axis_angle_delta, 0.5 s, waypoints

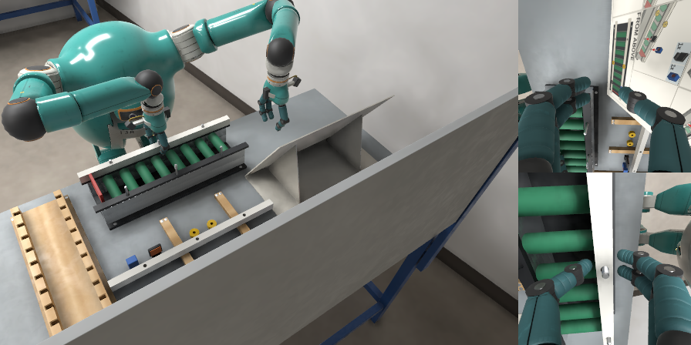R 330 0 103, -6 0 -100, -100 -2 6, 31, tips 0 -25 145, 12 24 146, -12 24 147. L 486 307 183, -1 0 -100, 100 0 -1, 35, tips 0 27 145, 12 -25 147, -12 -26 147. Base. Camera 1206 -263 984, -53 39 -75, 55 84 5

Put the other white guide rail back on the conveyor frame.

right position: 1.8 -0.2 5.5; gripper: 3.2; thumb: 0.0 0.0 0.0; index: 0.0 0.0 0.0; middle: 0.0 0.0 0.0
left position: 0.0 0.0 0.0; gripper: 3.5; thumb: 0.0 0.0 0.0; index: 0.0 0.0 0.0; middle: 0.0 0.0 0.0
base: 0.0 0.0 0.0
